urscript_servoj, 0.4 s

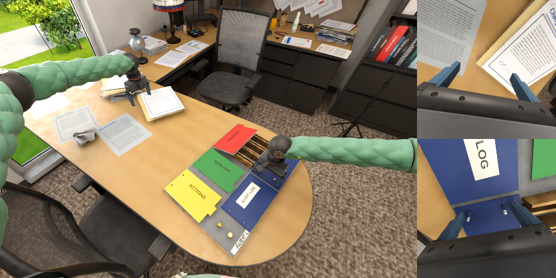R joints 67 55 -102 117 -117 69 -72, 593 -252 32, 0 0 -100, 64 76 0, 100. L joints 82 37 -101 57 93 -73 -100, 994 405 152, 0 0 -100, 86 -52 0, 110. Torso joints 761. Base. Head 2 48. Camera 144 2 783, 66 2 -75, 3 -100 0
servoj([1.1704, 0.9652, -1.7786, 2.0363, -2.0494, 1.2097, -1.2557]) # right
rq_move(22) # right
servoj([1.4393, 0.6426, -1.7658, 0.9975, 1.6240, -1.2706, -1.7537]) # left
rq_move(0) # left
set_torso([0.761])
set_base([0.000, 0.000, 0.0000])
set_head([0.0315, 0.8360])

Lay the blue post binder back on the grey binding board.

servoj([1.2217, 1.0057, -1.7423, 2.1144, -1.9954, 1.2772, -1.2516]) # right
servoj([1.4397, 0.6433, -1.7659, 0.9989, 1.6237, -1.2705, -1.7529]) # left
set_base([0.000, 0.000, 0.0001])
set_head([0.0315, 0.8344])
